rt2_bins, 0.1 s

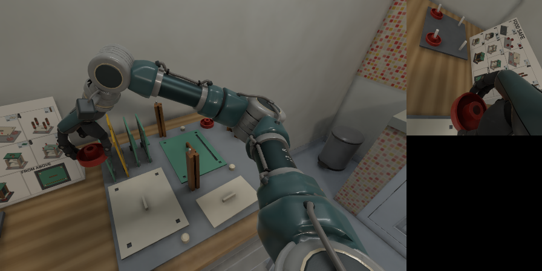R 545 -101 243, 0 0 -100, 66 75 0, 60, tips 15 9 124, 24 84 125, 6 85 125, -10 43 56, -22 42 51. Base. Head -44 39. Camera 116 -63 565, 56 -54 -63, -69 -72 0

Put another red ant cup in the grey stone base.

0 129 137 129 128 128 133 134 128 128 128 128 128 128 128 128 128 128 128 128 128 128 128 128 128 128 128 128
